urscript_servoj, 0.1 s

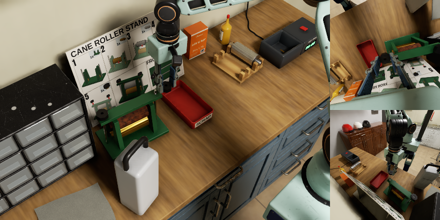R joints 33 50 62 92 -47 68 -130, 558 62 1036, 0 0 -100, 18 98 0, 34. Torso joints 430. Base. Camera -9 615 1876, 45 -44 -77, -68 -73 1
servoj([0.5821, 0.8657, 1.0895, 1.6056, -0.8150, 1.1833, -2.2728])
rq_move(192)
set_torso([0.430])
set_base([0.000, 0.000, 0.0000])

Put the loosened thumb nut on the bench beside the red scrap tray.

servoj([0.6050, 0.8285, 1.0710, 1.6669, -0.7924, 1.1430, -2.1241])
rq_move(255)
set_torso([0.431])
